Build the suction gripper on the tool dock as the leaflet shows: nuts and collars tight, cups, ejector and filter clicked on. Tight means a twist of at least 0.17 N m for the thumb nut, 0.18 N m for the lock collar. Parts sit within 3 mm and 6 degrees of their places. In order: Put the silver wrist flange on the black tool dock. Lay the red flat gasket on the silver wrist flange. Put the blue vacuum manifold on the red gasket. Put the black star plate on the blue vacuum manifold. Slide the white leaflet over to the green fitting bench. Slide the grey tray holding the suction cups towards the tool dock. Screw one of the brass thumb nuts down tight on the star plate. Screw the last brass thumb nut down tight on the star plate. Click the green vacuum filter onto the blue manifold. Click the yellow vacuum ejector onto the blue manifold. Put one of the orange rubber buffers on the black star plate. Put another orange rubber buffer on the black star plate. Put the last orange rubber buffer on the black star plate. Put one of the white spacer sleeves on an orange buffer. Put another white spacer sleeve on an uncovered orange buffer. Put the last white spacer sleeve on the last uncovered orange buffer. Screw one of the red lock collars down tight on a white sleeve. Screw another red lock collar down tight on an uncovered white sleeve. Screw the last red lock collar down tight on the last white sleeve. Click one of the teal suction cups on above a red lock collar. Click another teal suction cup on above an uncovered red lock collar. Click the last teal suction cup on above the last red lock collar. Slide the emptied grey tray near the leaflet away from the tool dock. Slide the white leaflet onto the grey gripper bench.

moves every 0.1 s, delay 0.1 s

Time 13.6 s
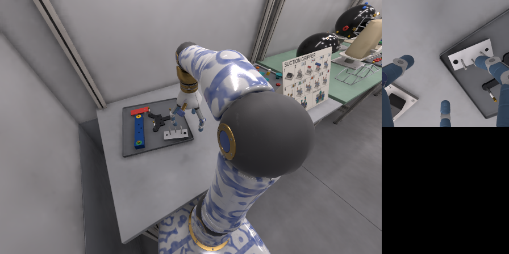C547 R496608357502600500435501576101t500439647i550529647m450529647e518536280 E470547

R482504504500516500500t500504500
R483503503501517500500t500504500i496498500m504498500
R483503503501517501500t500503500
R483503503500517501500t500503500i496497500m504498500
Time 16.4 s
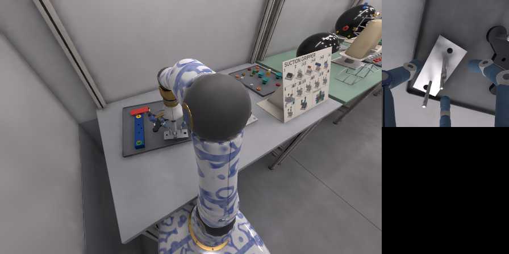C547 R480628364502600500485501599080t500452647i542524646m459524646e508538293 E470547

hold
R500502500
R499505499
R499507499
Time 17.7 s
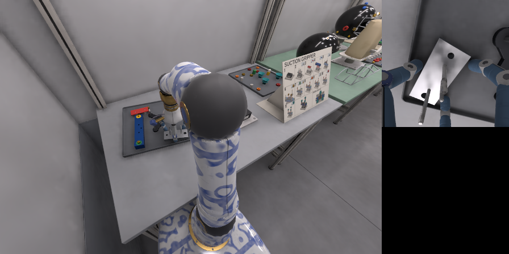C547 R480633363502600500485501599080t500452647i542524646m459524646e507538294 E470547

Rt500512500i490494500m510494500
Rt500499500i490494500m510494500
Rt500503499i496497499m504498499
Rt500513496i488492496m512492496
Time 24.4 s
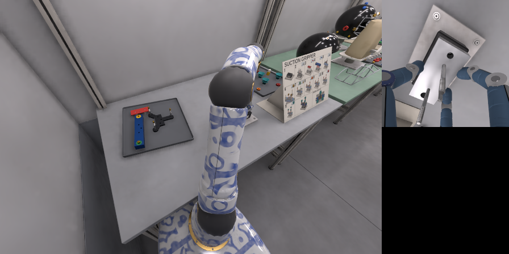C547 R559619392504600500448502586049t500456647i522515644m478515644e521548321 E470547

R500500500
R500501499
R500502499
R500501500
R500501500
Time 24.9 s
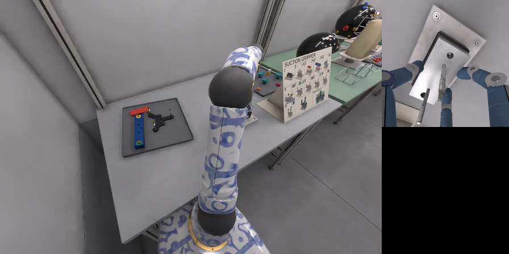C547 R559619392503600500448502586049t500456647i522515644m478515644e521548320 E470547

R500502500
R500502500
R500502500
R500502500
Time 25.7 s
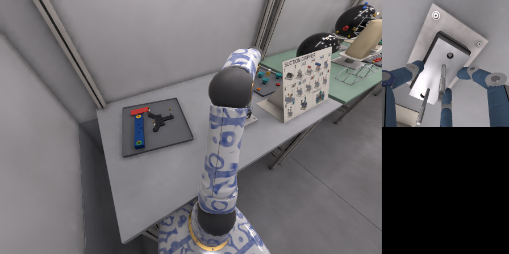C547 R559621392504600500448502586049t500456647i522515644m478515644e521548321 E470547

R500501500
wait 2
R500502500t500516497i498493499m502492499
Rt500500501i499500500m501500500
Rt500499500i501500500m499500500
Rt500498500i502500500m498500500
R500501500t500499499i503500500m497500500
Rt500498500i504501500m496501500
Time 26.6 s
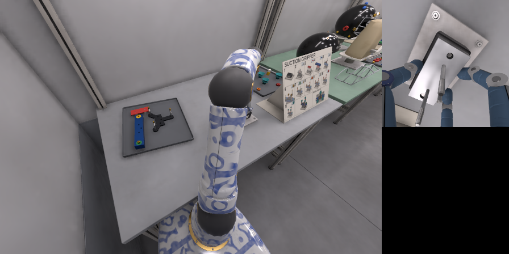C547 R559622392504600500448502586053t500453647i523517644m478517645e521548321 E470547

Rt500492499i516506501m485506501
Rt500490500i523510502m476510501
Rt500494500i517507502m482508502
Rt500499500i508504501m491504501
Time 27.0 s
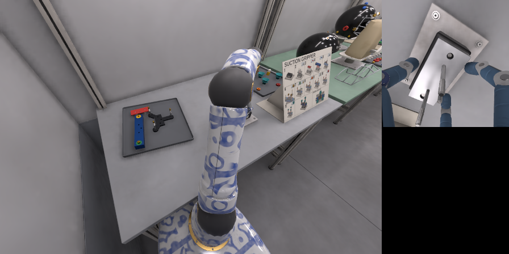C547 R559622392504600500448502586082t500445647i539524646m461523646e521548321 E470547

Rt500503500
Rt500504500
Rt500505500
Rt500503500
hold
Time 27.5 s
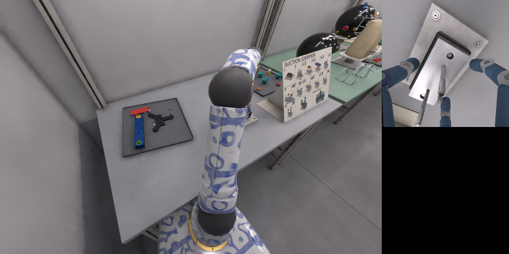C547 R559622392504600500448502586086t500448647i543526646m456526647e521548321 E470547

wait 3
R500497500
R500491500e497492502
R500484500e497484502
R499483500e499481501
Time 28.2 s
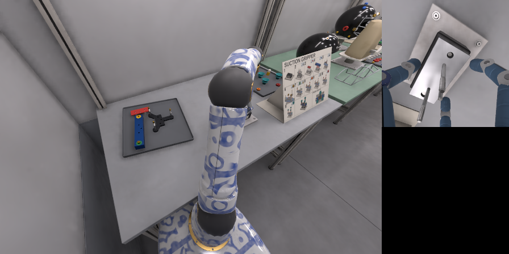C547 R559621392504600500448502586085t500449647i543526646m456526647e520547321 E470547

R500487500e500486501
R500493500
hold
R500499500
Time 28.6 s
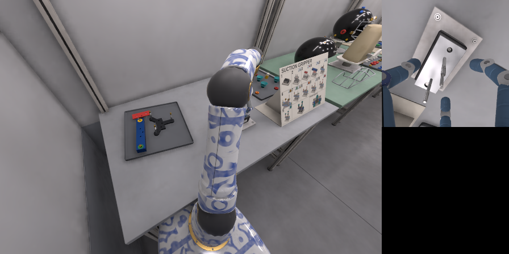C547 R559622392504600500448502586085t500449647i543526646m456526647e520549321 E470547

R500499500
hold
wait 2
R500500500
R500503500
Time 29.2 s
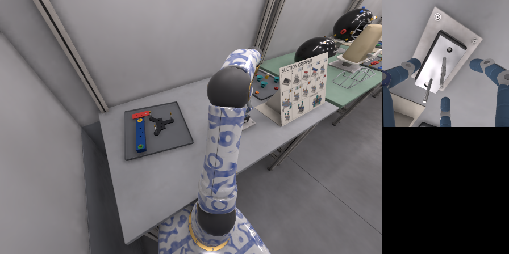C547 R559622392504600500448502586085t500449647i543526646m456526647e520549321 E470547

R500506500e500505500
hold
R500501500
hold
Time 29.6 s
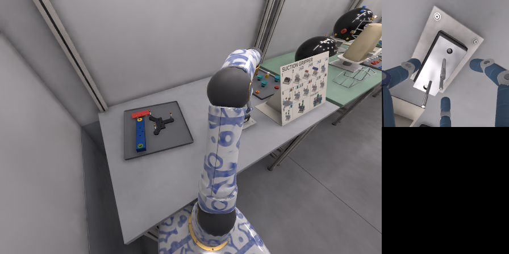C547 R559622392504600500448502586085t500449647i543526646m456526647e520549321 E470547

hold
R500498500i500499500
R500489499t500503500i497498500m503498500
R498479499501500501500t500507499i491495499m509495499
R492471501501500502500t500504500i497498500m503498500
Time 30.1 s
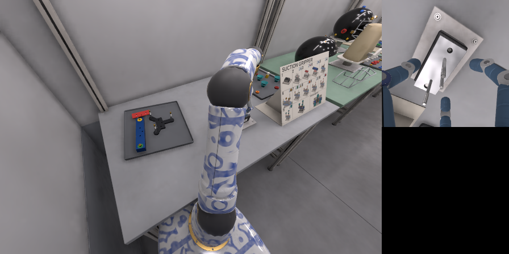C547 R559619392503600500448502586082t500451647i542524646m458525647e520548320 E470547

R485469502500501502500t500507499i492495499m508495499
R474477503500501501500t500502501i500500501m500500501
R464487503t500504500i495497500m505497500
R460494503500501500500t500500501i501501501m499501501
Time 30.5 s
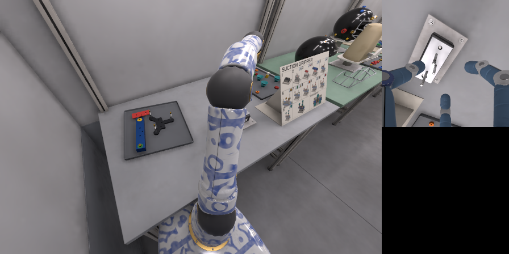C547 R552609393502600501449500586068t500457646i536521646m464521646e519547319 E470547

R459497504m499500500
R459499504500501501500t500499500i502501500
R459500504
R458500504500501500500
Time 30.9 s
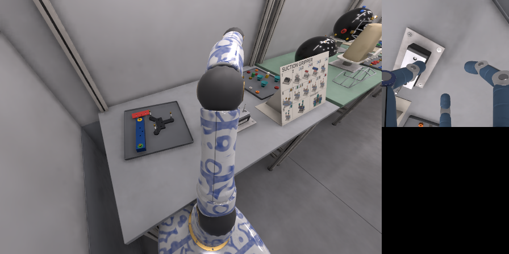C547 R535607394502600501450500587069t500457647i536521647m463521647e514545316 E470547

R458500504500502500500
R459501503
R460503503500501501500
R460504503501501501500
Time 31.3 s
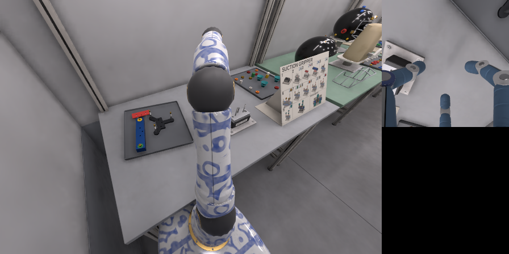C547 R515607396502600501452500588070t500457647i537521646m463521647e507546315 E470547

R458503503501501501500
R458502503501502501500
R459503503
R458504503501501501500
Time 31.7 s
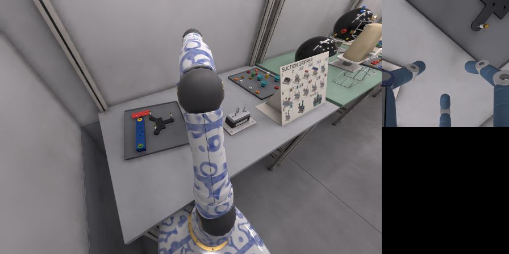C547 R499609397501600502454499589070t500457647i537521646m463521647e503546316 E470547

R458504504501501502500
R459504504501502502500
R459505503
R460506503502501501500
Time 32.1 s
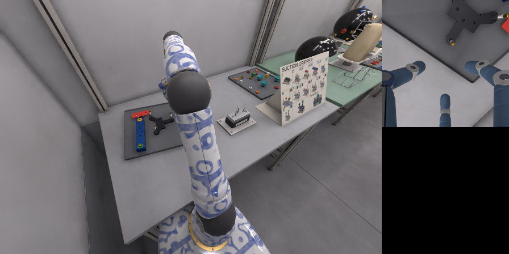C547 R480610399500600503456497590070t500457647i537521646m463521647e497549318 E470547

R460505504502501501500
R460504504502501501500
R460504504502501501500
R460504504502501502500
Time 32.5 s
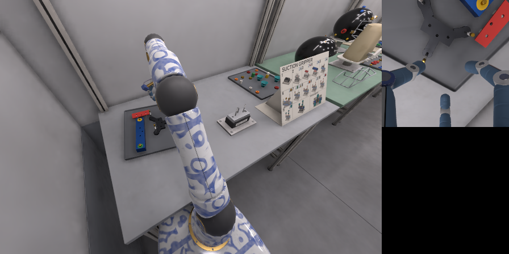C547 R462613400499600505458495591070t500457647i537521646m463521647e490553321 E470547

R460506505502502502500
R460508505502502502500
R460509504503501502500
R461514504503501502500
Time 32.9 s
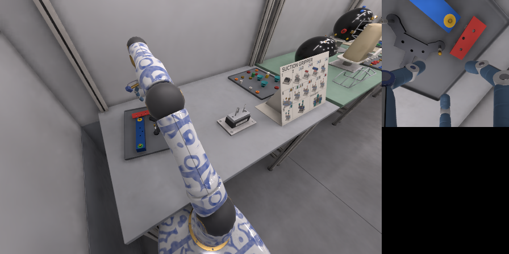C547 R445615402498600508460492591070t500457647i537521646m463521647e482560325 E470547

R464519505
R474527506499500500500
R485532506496500498500
R493528504496500498500
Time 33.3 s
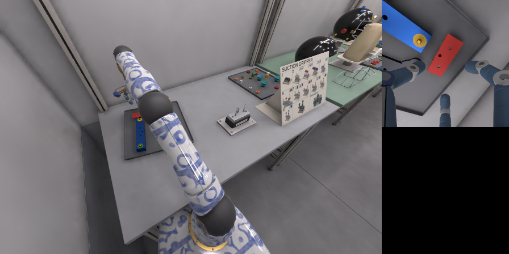C547 R429626405497600508461491592070t500457647i537521646m463521647e473574332 E470547

R496521502497500499500
R499509501
R500503501
R500500500500500500500
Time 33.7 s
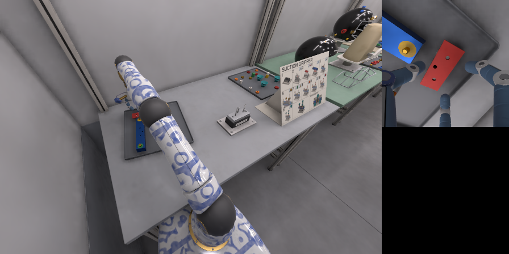C547 R428633406499600505461495592070t500457647i537521646m463521647e472578335 E470547

hold
R500500500
R500503501499500500500
R500506501
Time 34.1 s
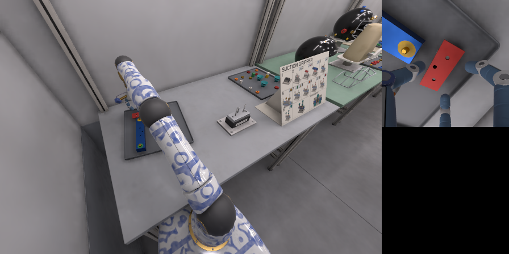C547 R428633406499600504461496592070t500457647i537521646m463521647e472578335 E470547

R501508501499500499500
R501509500499500499500
R500509500499500499500
R500507500499500499500
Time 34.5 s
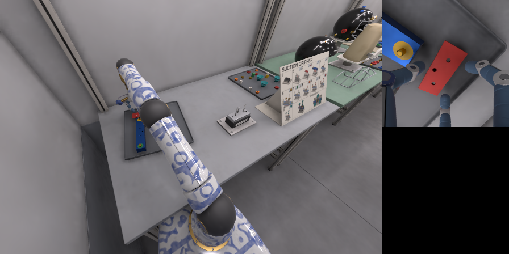C547 R428638406501600502461498592070t500457647i537521646m463521647e471581336 E470547

R500504500499500500500
R500502500499500500500
hold
hold
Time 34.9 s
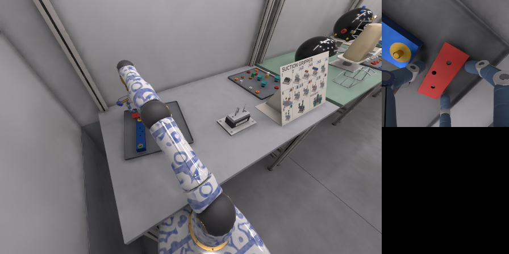C547 R428639406501600501461499592070t500457647i537521646m463521647e471582337 E470547

hold
Rt500506500i495497500m505497500
Rt500511500i490495500m510495500
R500500500t500512500i490494500m511494500
Rt500502500i498499500m503499500
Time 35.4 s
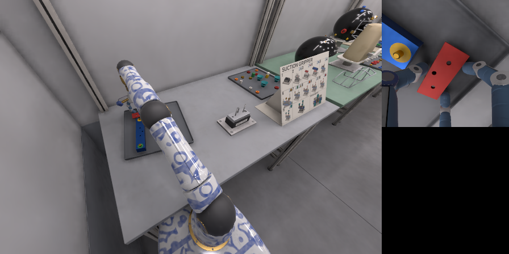C547 R428639406501600501461499592057t500464647i531518647m468518647e471582337 E470547

Rt500504498i495496498m505496498
Rt500508497i491494496m508494496
Rt500509497i490493496m509493496
Rt500510497m508493497
